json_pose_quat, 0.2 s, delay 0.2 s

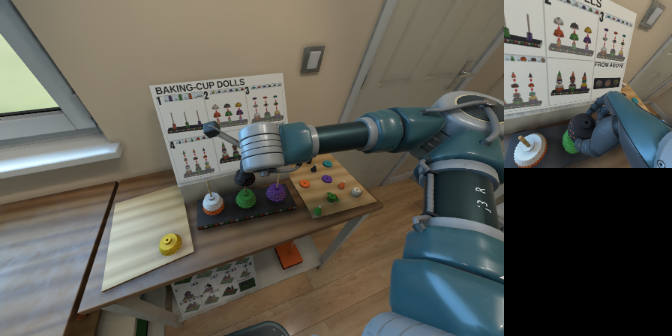R 476 -92 932, 17 25 -95, 82 -57 0, 32, tips 16 13 125, 15 77 126, 6 44 67, -10 42 59, -21 40 54. Base. Head -14 43. Camera 133 -24 1282, 71 -18 -68, -25 -97 0
{"arm": {"position": [0.476, -0.092, 0.932], "rotation": [0.073, -0.874, -0.460, -0.137], "gripper": 0.032, "thumb": [0.016, 0.013, 0.125], "index": [0.015, 0.077, 0.126], "middle": [0.006, 0.044, 0.067], "ring": [-0.010, 0.042, 0.059], "little": [-0.021, 0.040, 0.054]}, "base": [0.000, 0.000, 0.000], "head": [-0.251, 0.752]}

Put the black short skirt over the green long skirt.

{"arm": {"position": [0.475, -0.092, 0.923], "gripper": 0.017, "thumb": [0.015, 0.019, 0.124], "index": [0.016, 0.072, 0.125], "ring": [-0.010, 0.041, 0.060]}}
